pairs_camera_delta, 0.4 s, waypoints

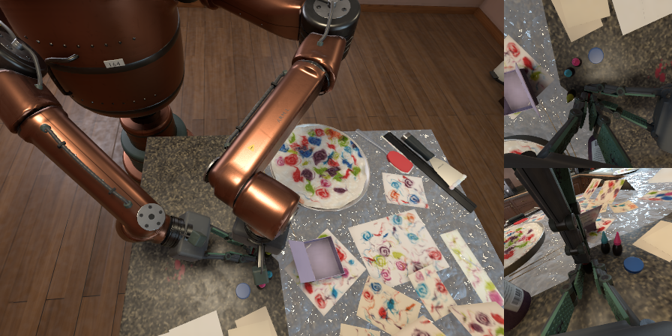R -13 207 643, 81 36 45, -11 86 -50, 19. L 5 187 608, -7 49 87, -95 -30 9, 5. Camera 684, 7 -50 -87

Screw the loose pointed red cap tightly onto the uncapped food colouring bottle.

R: position x=+0 y=+1 z=+0 rotation rx=+0.1 ry=+0.1 rz=+0.2 grip=-18 | L: position x=+0 y=-1 z=+0 rotation rx=+0.1 ry=+0.0 rz=+0.0 grip=+14
